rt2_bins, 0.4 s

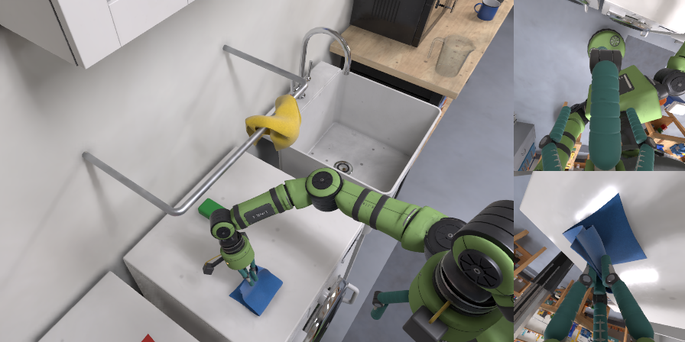R 459 -372 922, -27 31 -91, 62 -67 -41, 8. L 286 -15 1492, 0 0 -100, 0 -100 0, 102. Camera 521 117 2033, -10 -62 -78, -99 16 0

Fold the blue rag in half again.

0 134 120 109 133 133 128 244 128 128 128 128 128 128 0
